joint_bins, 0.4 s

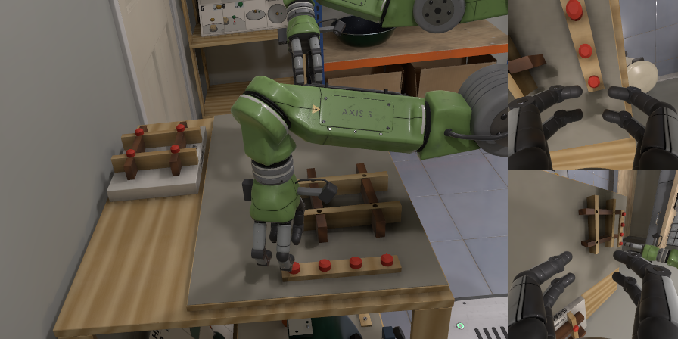R joints 23 -5 71 42 123 -165 -18, 501 -199 183, 0 71 -71, 0 71 71, 57, tips 18 -37 146, 18 37 146, -18 37 147, -18 -37 147. L joints -4 13 45 43 45 -127 -58, 585 165 60, -1 0 -100, 28 96 0, 31, tips 18 25 131, 18 -22 130, -18 -22 130, -18 21 131. Torso joints 684. Base. Camera 575 781 606, 5 -85 -53, -99 1 -11

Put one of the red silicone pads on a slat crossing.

128 128 128 128 128 128 128 117 128 128 128 128 128 128 128 128 128 128 128 128 127 131 114 129 115 147 117 55 128 124 128 128 124 128 128 124 128 128 132 129 128 128 128 128
